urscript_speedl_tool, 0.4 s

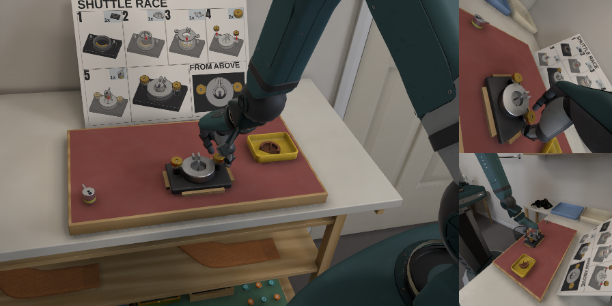R 36 613 771, 15 98 15, -68 0 73, 21, tips 15 22 125, 15 72 125, 6 43 74. Base. Camera 689, 6 62 79, 100 -9 0

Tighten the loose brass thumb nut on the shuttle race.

speedl(in_tool([0.004, 0.000, 0.000, -0.16, -0.46, -0.51]), a=5)
rq_move(199)
set_thumb([0.000, 0.000, 0.000])
set_index([0.000, 0.000, 0.000])
set_middle([0.000, 0.000, 0.000])
set_base([0.000, 0.000, 0.000])
